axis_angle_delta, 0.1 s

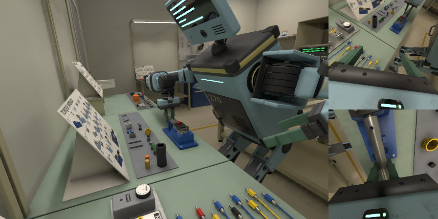R 330 -152 53, -4 -1 -100, 100 0 -4, 24. L 274 405 195, 34 -75 -58, -91 -41 0, 110. Base. Camera 631 651 368, -31 -91 -28, -94 34 -6

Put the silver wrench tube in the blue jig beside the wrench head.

right position: 0.0 0.2 0.1; gripper: 0.0
left position: 0.0 0.0 0.0
